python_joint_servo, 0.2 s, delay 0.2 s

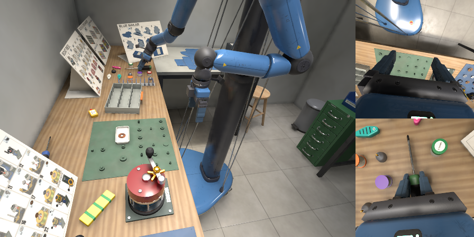R joints 70 21 45 32 -60 95, 338 -628 21, 48 0 -88, 1 -100 0, 27. L joints -10 -47 141 0 -94 10, 159 201 192, 0 0 -100, 0 100 0, 94. Torso joints 845. Base. Camera 407 804 645, -22 -76 -61, -97 21 9
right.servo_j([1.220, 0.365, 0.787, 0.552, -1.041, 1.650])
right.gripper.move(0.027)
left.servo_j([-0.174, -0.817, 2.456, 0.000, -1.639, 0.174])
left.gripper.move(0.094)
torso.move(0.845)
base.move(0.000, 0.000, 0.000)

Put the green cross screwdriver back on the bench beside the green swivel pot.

right.servo_j([1.220, 0.379, 0.744, 0.560, -1.017, 1.630])
right.gripper.move(0.000)
left.servo_j([-0.173, -0.817, 2.456, 0.000, -1.639, 0.173])
